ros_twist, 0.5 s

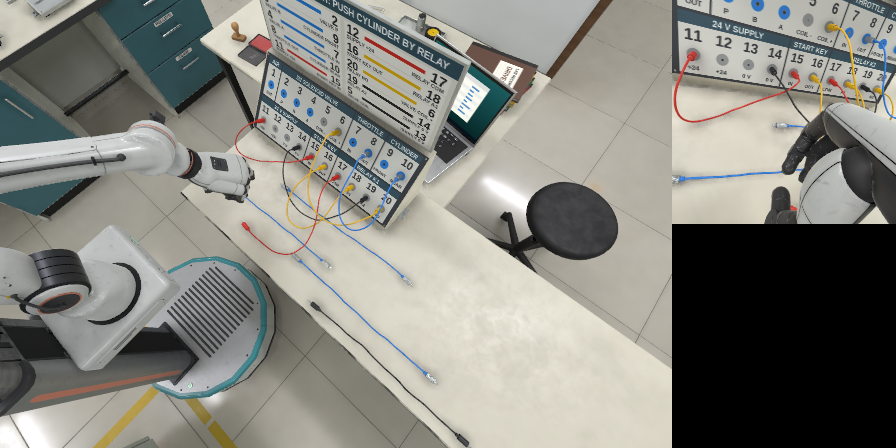R 484 -68 140, -20 24 -95, 82 -49 -30, 7, tips 25 46 155, 25 88 157, 9 61 105, -14 57 94, -30 55 84. Base. Camera 399 -587 892, 24 26 -93, 65 -76 -5

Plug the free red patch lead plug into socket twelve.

twist: {linear: {x: -0.033, y: -0.042, z: -0.057}, angular: {x: 0.12, y: -0.17, z: 0.24}}
gripper: {position: 0.007}
thumb: {thumb_x: 0.000, thumb_y: 0.000, thumb_z: 0.000}
index: {index_x: 0.000, index_y: 0.000, index_z: 0.000}
middle: {middle_x: 0.000, middle_y: 0.000, middle_z: 0.000}
ring: {ring_x: 0.000, ring_y: 0.000, ring_z: 0.000}
little: {little_x: 0.000, little_y: 0.000, little_z: 0.000}
cmd_vel: {linear: {x: 0.000, y: 0.000}, angular: {z: 0.000}}
